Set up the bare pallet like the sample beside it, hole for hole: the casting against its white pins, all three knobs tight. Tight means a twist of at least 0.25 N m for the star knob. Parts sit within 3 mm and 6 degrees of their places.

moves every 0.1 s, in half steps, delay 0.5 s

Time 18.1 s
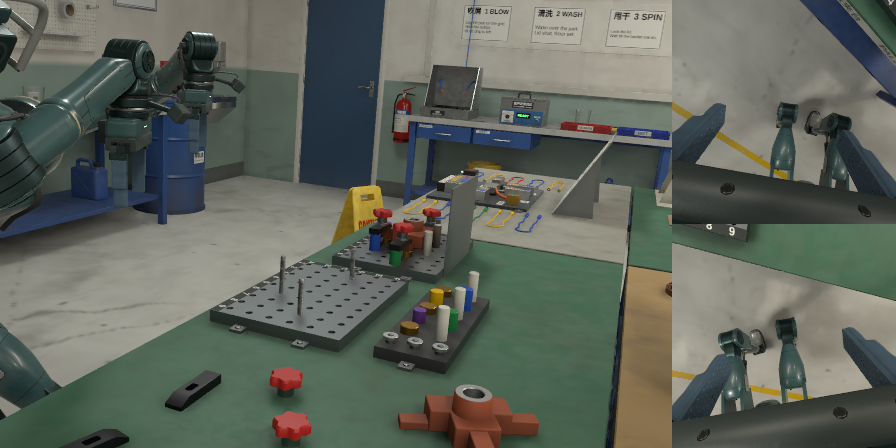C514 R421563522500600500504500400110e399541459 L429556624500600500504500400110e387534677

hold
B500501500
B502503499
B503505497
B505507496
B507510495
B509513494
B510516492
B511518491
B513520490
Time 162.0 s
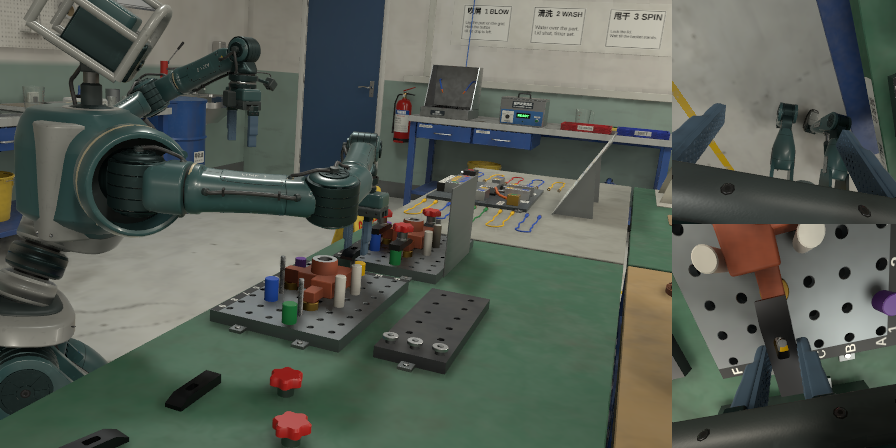C514 R518600590499600500409499541026e502557518 L448556664500600500550500414110e386534690

R500510500
R500504500
hold
hold
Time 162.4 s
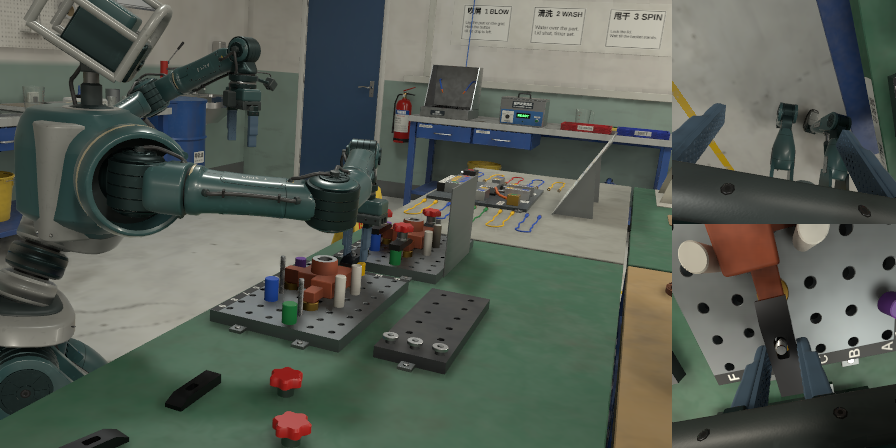C514 R518604590499600500409499541026e502559518 L448556664500600500550500414110e386534690

R500498500
R500496500
R499496497
R497498496
hold
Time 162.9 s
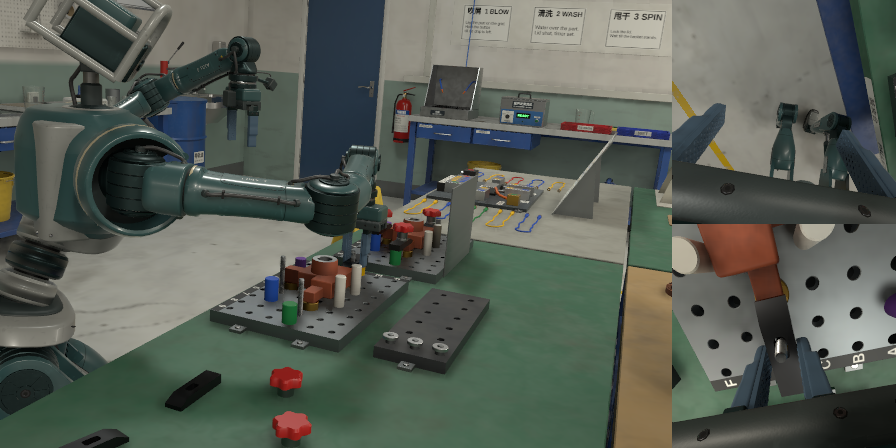C514 R518606590499600500409499541026e502560518 L448556664500600500550500414110e386534690

R498502499
hold
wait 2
R500502500500500500515
R500502500500500500514
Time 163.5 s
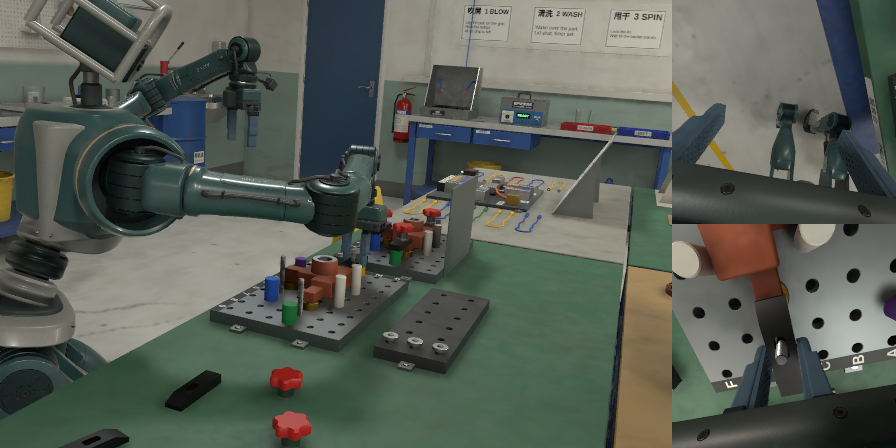C514 R517606590499600500409499541026e502560517 L448556664500600500550500414110e386534690

hold
hold
R500492500
R500474500
R500456500
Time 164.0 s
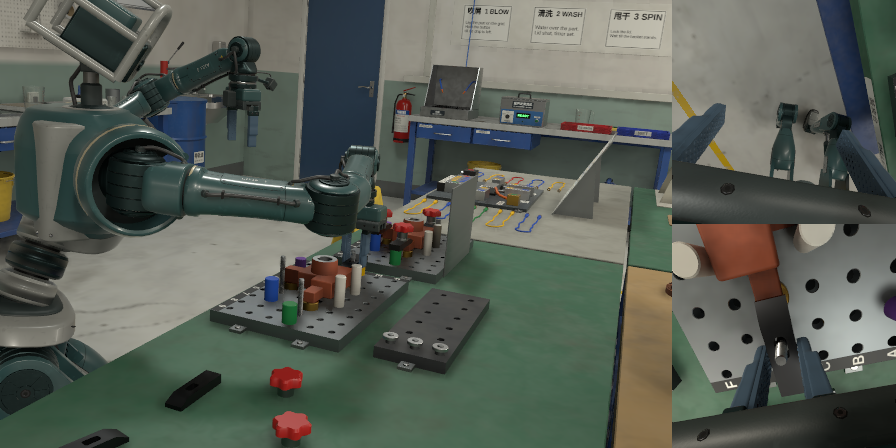C514 R517606590500600500409499541035e502560517 L448556664500600500550500414110e386534690

R500444500
R501454498
R500478500
R500496500
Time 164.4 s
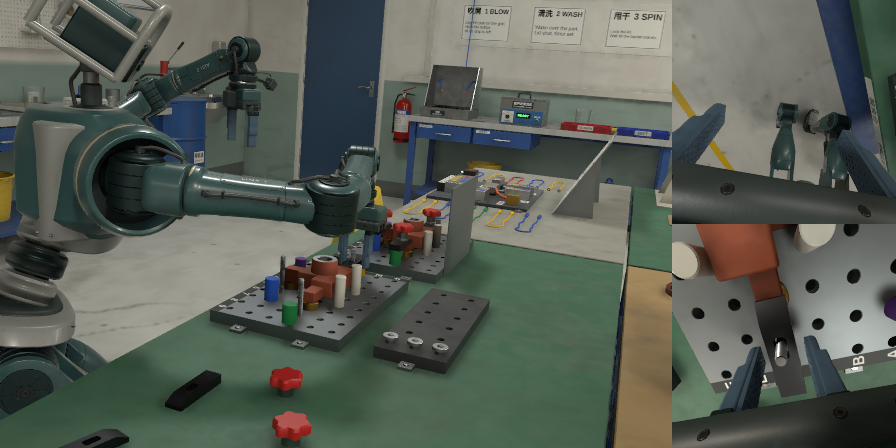C514 R517605590499600500409499541040e502559517 L448556664500600500550500414110e386534690

R500500500
hold
R503492488
R512480470
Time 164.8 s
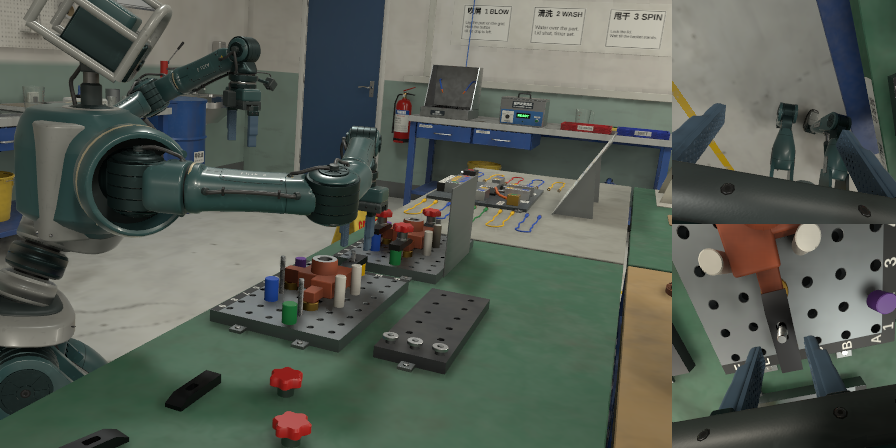C514 R517595590500600500409499541040e502555518 L448556664500600500550500414110e386534690

R518476453500494500500
R518482442500484500500
R521490437500474500500
R524496436500468500500
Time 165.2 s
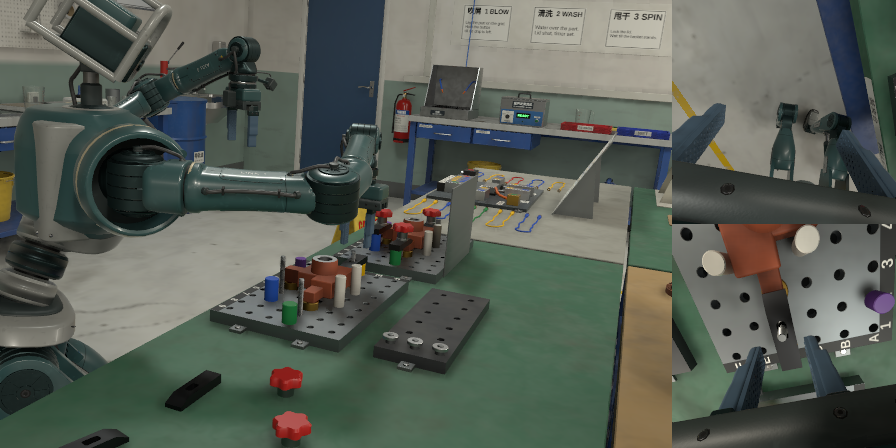C514 R518595589499600500409499541040e502555517 L448556664500600500550500414110e386534690

R524502436500464500500
R524508436500462500500
R525510437499464502500
R525510434499464502500
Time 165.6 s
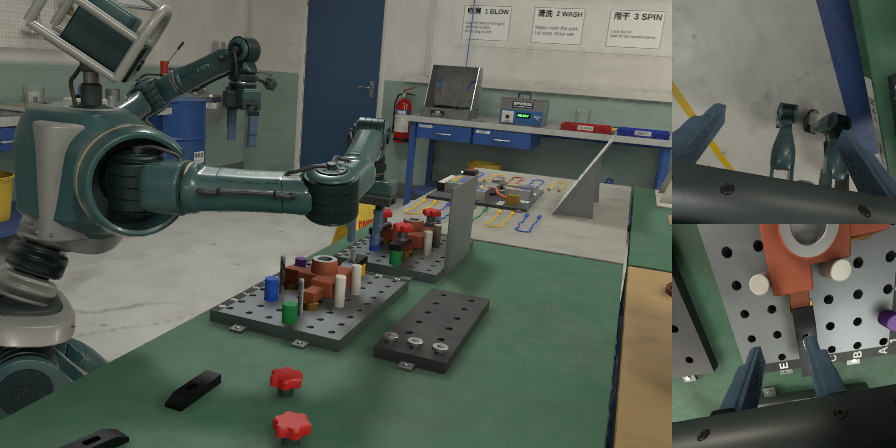C514 R522591577500600500405500531040e501553507 L448556664500600500550500414110e386534690

R525508434500464500500
R525506432500462500500
R525506432500462500500
R525508434498464499500
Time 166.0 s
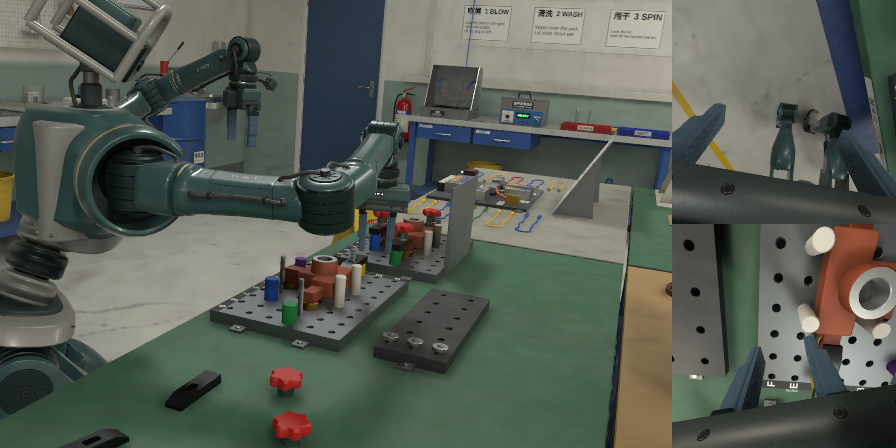C514 R527592563499600501400499504040e499555496 L448556664500600500550500414110e386534690

R523508433498464499500
R522508431500462500500
R522508431500462500500
R523508433500462500500
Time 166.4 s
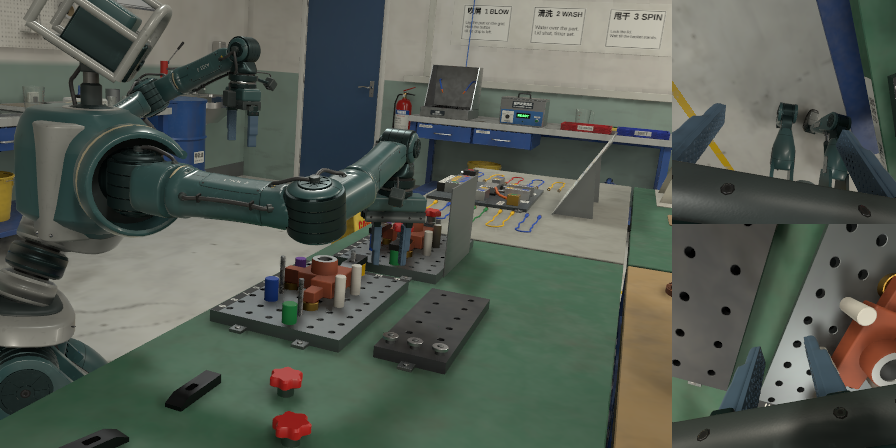C514 R533593549499600501403499476040e495555486 L448556664500600500550500414110e386534690

R522510435500464500500e480494468
R524510431500464500500
R526508431500462500500
R526508431500462500500
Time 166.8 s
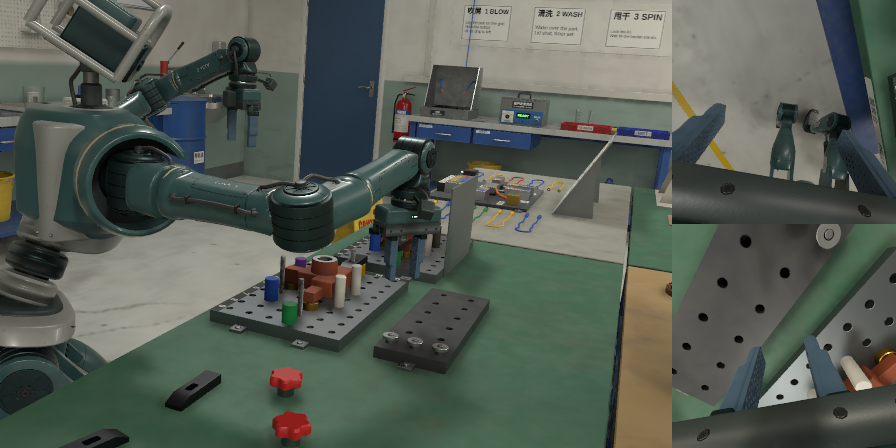C514 R537595534499600500413499451040e491556478 L448556664500600500550500414110e386534690

R525506432500464500500
R524508431500462500500
R522516440498466499500
R516526452498472499500
